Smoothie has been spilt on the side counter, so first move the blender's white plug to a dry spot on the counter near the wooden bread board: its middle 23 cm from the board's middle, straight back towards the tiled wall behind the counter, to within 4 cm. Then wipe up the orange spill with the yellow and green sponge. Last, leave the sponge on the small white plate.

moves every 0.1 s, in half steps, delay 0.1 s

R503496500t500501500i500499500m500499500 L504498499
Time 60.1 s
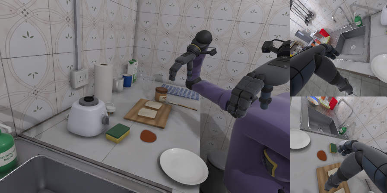C521 R547543434500600500410500456083t517489604i526592607m507592607e581559485 L565530333500600498589501546083t517511604i526408607m507408607e613519282

R496498501501502501500t500504501i500495500m500495500
R482500504504504502500
R460502510506508500500t500506501i500495500m500495500
R444504517507510502500t500504501i500499500m500499500
R432508521510512504500t500510502i500495501m500498501
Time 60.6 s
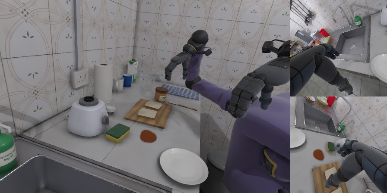C521 R538544437500600504408502460075t517495606i526586607m507586607e580558485 L565531333500600498589501546083t517511604i526408607m507408607e613519282

R423514521513516505500t500502500i500499500m500499500
R419520522514518503500t500507501i500494500m500497500
R420524524513518505500t500512501i500490500m500496500
R422526522513516505500t500498500i500500499m500501500
R425528520513516505500t500493499i500502500m500502500
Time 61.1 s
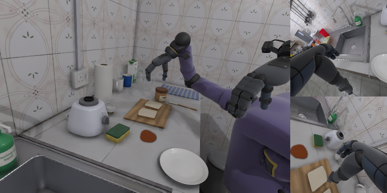C521 R516550444499599516403503475060t517506607i526581607m507581607e578555483 L565531333500600498589501546083t517511604i526408607m507408607e613519282

R426530518513518505500
R429532515513518505500i500501500m500501500
R430534514513516505500
R433536514513516505500
R435540513513518505500
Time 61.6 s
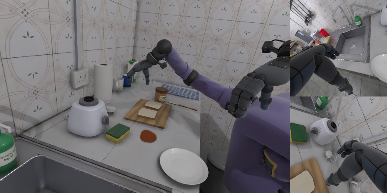C521 R495560449500596528400502491071t517497606i526584607m507584607e573550479 L565531333500600498589501546083t517511604i526408607m507408607e613519282

R437542513513518505500
R442542511513514505500
R443544510511512503500e467490471
R446550510510512502500
R449560510507510502500
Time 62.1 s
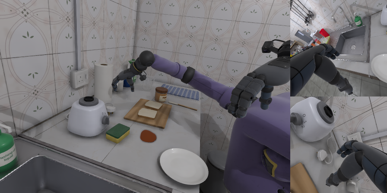C521 R478573453503592538400501506072t517497606i526584607m507584607e566547473 L565531333500600498589501546083t517511604i526408607m507408607e613519282

R453560509504508502500
R459558509506506500500
R469546505504504502500
R480530502504504502500
R490514501
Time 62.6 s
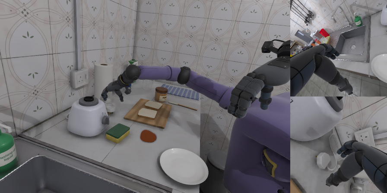C521 R468587455505591542401500511072t517497606i526584607m507584607e559546466 L565531333500600498589501546083t517511604i526408607m507408607e613519282

hold
hold
R504496499
hold
R504496499
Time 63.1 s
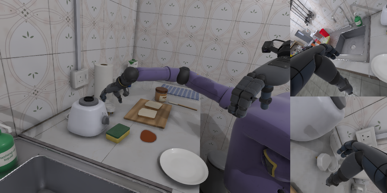C521 R467588455505590542401500512072t517497606i526584607m507584607e559546465 L565530333500600498589501546083t517511604i526408607m507408607e613519282

R507494499
R507492499
hold
hold
R501500499
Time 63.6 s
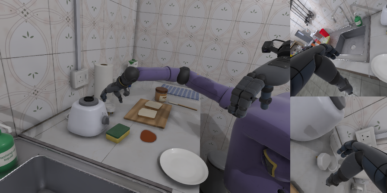C521 R468588455505591542401500512072t517497606i526584607m507584607e559546466 L565530333500600498589501546083t517511604i526408607m507408607e613519282

R499506499
R497512500500502500500
R496516501
R497522500500504500500
R499526499
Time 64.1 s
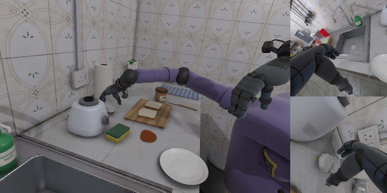C521 R466593455506591542401500513072t517497606i526584607m507584607e558547464 L565531333500600498589501546083t517511604i526408607m507408607e613519282

R501526499499502501500
R501526499499502501500
R501524499
R503520497
R503512497
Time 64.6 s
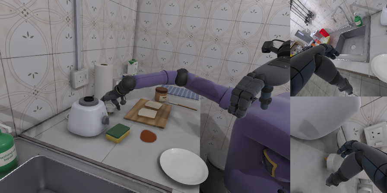C521 R466600455506591541401500515072t517497606i526584607m507584607e557549463 L565531333500600498589501546083t517511604i526408607m507408607e613519282

R503506500
R503502500
hold
hold
hold
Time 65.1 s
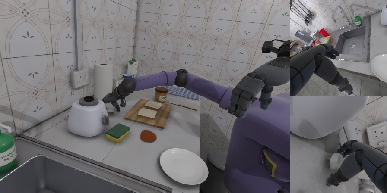C521 R466602455506591541401500515072t517497606i526584607m507584607e557549463 L565530333500600498589501546083t517511604i526408607m507408607e613519282

R503498503501500499500t500501500i500499500
R501500504t500506501i500495500m500498500
R500502506t500504500i500496500m500496500
R500502506501502501500i500496500m500496500
R500500503t500501499
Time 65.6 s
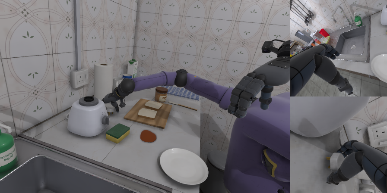C521 R465603456507590542401500515064t517501606i526581607m507581607e556549463 L565531333500600498589501546083t517511604i526408607m507408607e613519282

Rt500503500i500496500m500498500
Rt500500499i500499500m500499500
Rt500504500i500496500m500498500
Ri500496500m500496500
Rt500512500i500488500m500488500
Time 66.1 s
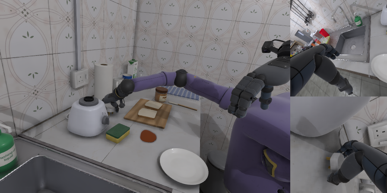C521 R465603457507590542401500516056t517504606i526576607m507576607e556550462 L565531333500600498589501546083t517511604i526408607m507408607e613519282

Rt500502500i500499500m500499500
Rt500509499i500495499m500498499
Rt501515498i500490498m500495499
Rt501518498i500487498m500493499
Rt501517497i500486497m500492499
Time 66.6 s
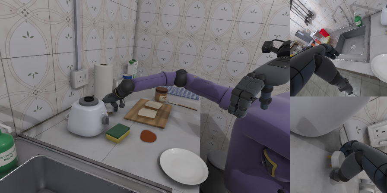C521 R465603457507590542401500516042t517513605i526570606m507570606e556550462 L565531333500600498589501546083t517511604i526408607m507408607e613519282

Rt501517497
Rm500493499
hold
Rt501518497
hold
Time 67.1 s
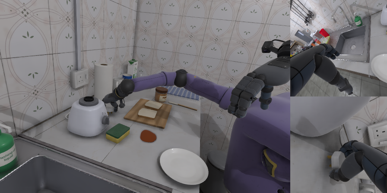C521 R465603457507590542401500516041t517513606i526569606m507569606e556550462 L565531333500600498589501546083t517511604i526408607m507408607e613519282

R504494499
R504488502500498500500
R504482502500496500500
R504476502499496501500
R506472503499494501500
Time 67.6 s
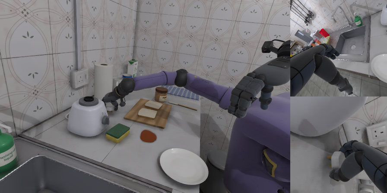C521 R465601457505591542401500514041t517513606i526569606m507569606e557549464 L565531333500600498589501546083t517511604i526408607m507408607e613519282

R508476509500488500500
R511484512500484500500
R512490516500480500500
R514490520500476500500
R514492520500476500500
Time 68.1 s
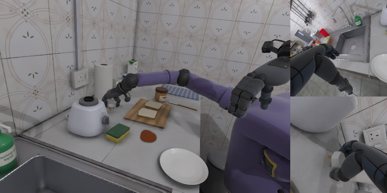C521 R466597460500591542400500500041t517513606i526569606m507569606e561550468 L565531333500600498589501546083t517511604i526408607m507408607e613519282

R514494523500476500500
R512494524500476500500
R512492524500476500500
R512492524500476500500
R511496526499478501500
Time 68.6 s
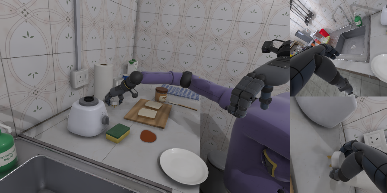C521 R469596467489591541403500474041t517513606i526569606m507569606e569555477 L565531333500600498589501546083t517511604i526408607m507408607e613519282

R509498524499478501500
R508496523500476500500
R507496524500476500500
R507498524500476500500
R505498526501476501500
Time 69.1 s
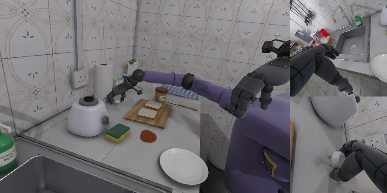C521 R470597473480591537412500453041t517513606i526569606m507569606e572557480 L565531333500600498589501546083t517511604i526408607m507408607e613519282

R504498524501478501500
R505498523500480500500
R505498520500482500500
R504498516500486500500
R501498510500490500500
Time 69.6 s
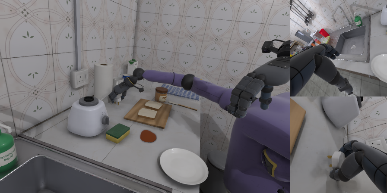C521 R469598479474591533421500438041t517513606i526569606m507569606e572558480 L565531333500600498589501546083t517511604i526408607m507408607e613519282

R503496503
hold
hold
hold
R504496504
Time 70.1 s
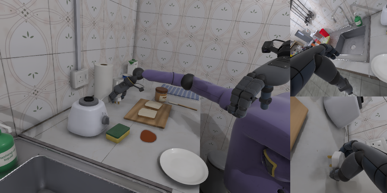C521 R469598480473591532423500436041t517513606i526569606m507569606e572557479 L565531333500600498589501546083t517511604i526408607m507408607e613519282

R505494509500498500500
R504496513
R501498516501498501500
R502500517i500489498m500494500
R504502518501498501500t502513498i500490499m500495500
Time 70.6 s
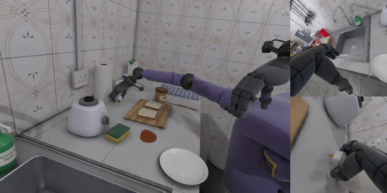C521 R469598483472591532424500435035t516516605i526566606m507566606e571557479 L565531333500600498589501546083t517511604i526408607m507408607e613519282

R504504518t502512498i500491499m500496500
R505504517500498500500t502510498i500493499m500497500
R505506511t502508499i500495499m500498500
R504508507t502506499i500496500m500499500
R504506504t502505499i500497500
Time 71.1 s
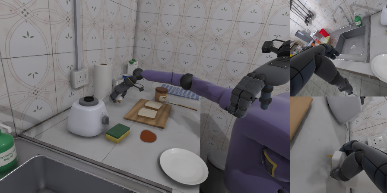C521 R469601487472590532425500434036t516515605i526567606m507567606e570557478 L565531333500600498589501546083t517511604i526408607m507408607e613519282

R506504503t502504500i500497500
hold
R504498502t503506500
Rt503507499i500496499
hold
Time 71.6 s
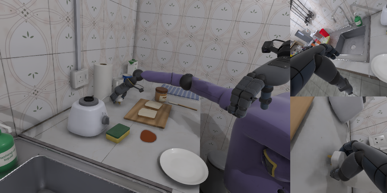C521 R469602488472590532425500434036t516515606i526567606m507567606e570557478 L565531333500600498589501546083t517511604i526408607m507408607e613519282

Rt502505499
R504496499
R504498499t503507499i500495499m500497500
R504500499t503508499i500494499
R503502497t503509499
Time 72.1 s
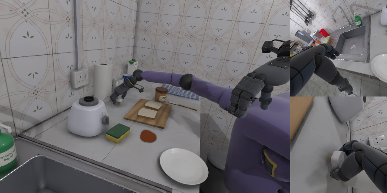C521 R469603488472590532425500434036t517515605i526567606m507567606e570558478 L565531333500600498589501546083t517511604i526408607m507408607e613519282

R504502499
R504502499
Rt502508499
R504496499t502507499
Ri500495499
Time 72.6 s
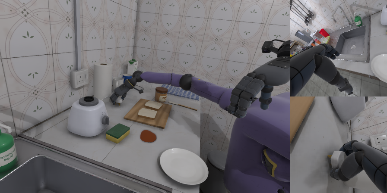C521 R469604488472590532425500434036t517515605i526567606m507567606e570558478 L565531333500600498589501546083t517511604i526408607m507408607e613519282

Rt502506499
Rm500498500
hold
Rt503507499
Rt503508499
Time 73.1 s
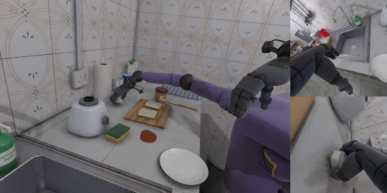C521 R469604488472590532425500434036t517515605i526567606m507567606e570558478 L565531333500600498589501546083t517511604i526408607m507408607e613519282

Rm500497500
Rt502508499
hold
hold
hold
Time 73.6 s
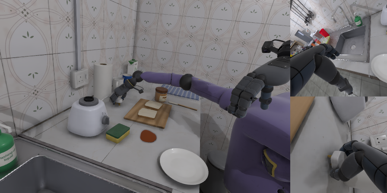C521 R469604488472590532425500434036t517515605i526567606m507567606e570558478 L565531333500600498589501546083t517511604i526408607m507408607e613519282

hold
hold
hold
hold
hold
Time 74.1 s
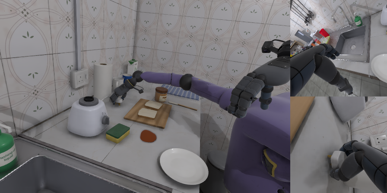C521 R469604488472590532425500434036t517515605i526567606m507567606e570558478 L565531333500600498589501546083t517511604i526408607m507408607e613519282

hold
hold
R506496500501496501500
R506496500501492501500
R506496500499490501500
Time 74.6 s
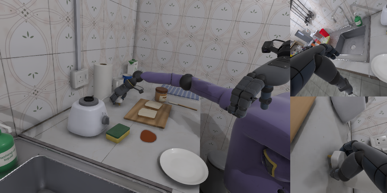C521 R469604488470590532427500431036t517515605i526567606m507567606e570558478 L565531333500600498589501546083t517511604i526408607m507408607e613519282

R504496499499490501500
R504496499500490500500
R504496499500490500500
R506498500500490500500
R506498500500492500500
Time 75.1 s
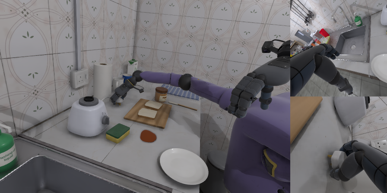C521 R469604488467590528434499424036t517515605i526567606m507567606e568557476 L565531333500600498589501546083t517511604i526408607m507408607e613519282

R506496500500496500500
hold
R504496499
hold
hold
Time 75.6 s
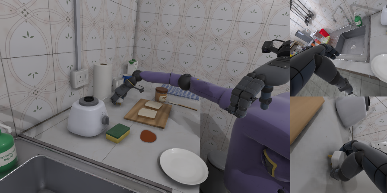C521 R469604488467590527436500423036t517515605i526567606m507567606e568557476 L565531333500600498589501546083t517511604i526408607m507408607e613519282

hold
hold
hold
hold
Rt501504500i500497500m500499500
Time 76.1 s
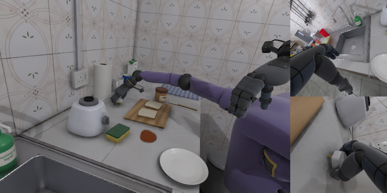C521 R469604488467590527436500423036t517515605i526567606m507567606e568557476 L565531333500600498589501546083t517511604i526408607m507408607e613519282

Rt500501500i500501500m500501500
Rt500498500i500502500m500502500
Ri500502500m500502500
R504496499
hold
